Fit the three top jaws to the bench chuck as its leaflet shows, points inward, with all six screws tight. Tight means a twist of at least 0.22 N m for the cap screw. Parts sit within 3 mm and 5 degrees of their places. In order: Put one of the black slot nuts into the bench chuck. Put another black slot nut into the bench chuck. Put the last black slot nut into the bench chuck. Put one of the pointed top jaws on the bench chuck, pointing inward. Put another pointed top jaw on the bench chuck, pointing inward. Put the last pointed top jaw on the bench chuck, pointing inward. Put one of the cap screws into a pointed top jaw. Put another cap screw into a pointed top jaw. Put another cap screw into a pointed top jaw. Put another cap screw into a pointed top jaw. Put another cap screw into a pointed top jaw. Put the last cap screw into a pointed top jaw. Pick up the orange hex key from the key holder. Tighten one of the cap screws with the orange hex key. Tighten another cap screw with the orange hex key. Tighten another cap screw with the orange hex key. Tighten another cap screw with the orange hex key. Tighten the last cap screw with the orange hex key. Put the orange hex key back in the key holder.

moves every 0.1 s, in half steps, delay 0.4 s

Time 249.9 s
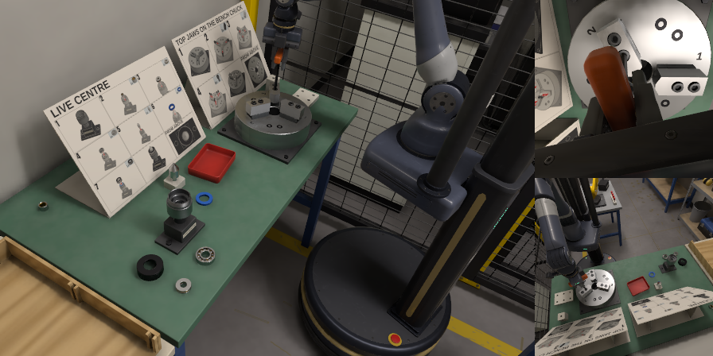C542 R526664563500600500595500469020e594567532

R502498501500540500500
R502498501500516500500
hold
hold
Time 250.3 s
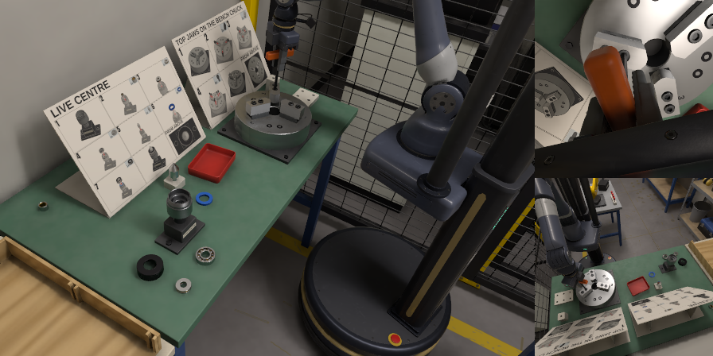C542 R526664563499600500546500411020e594567532

R502498501500504500500
hold
R503492499499496502500
R503480499499480502500
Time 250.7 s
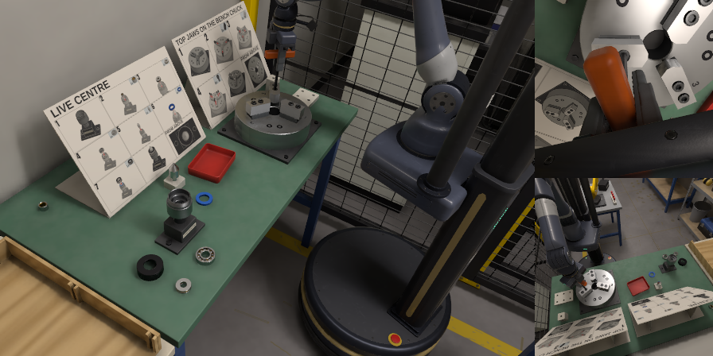C542 R526664563500600500529500404020e594567532

R501472498500450500500
R499480496500414500500
R497490491500392500500
R494496485500384500500
R491498482500382500500
R490498480499386502500
